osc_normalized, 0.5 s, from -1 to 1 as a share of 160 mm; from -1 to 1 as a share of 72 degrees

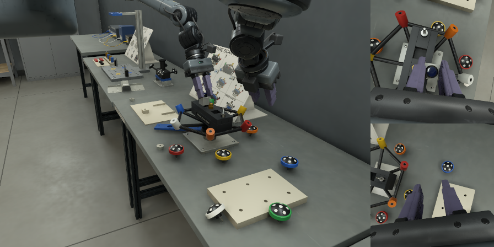R 530 -185 266, 51 26 -82, 45 -89 0, 36. L 487 79 198, 4 -51 -86, -100 -10 1, 27. Base. Camera 53 -768 531, 35 83 -43, 92 -39 0

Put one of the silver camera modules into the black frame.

[0.000, 0.000, 0.000, 0.000, 0.000, 0.000, 0.23, 0.173, -0.174, -0.111, -0.001, 0.001, -0.046, 1.00, 0.000, 0.000, 0.000]
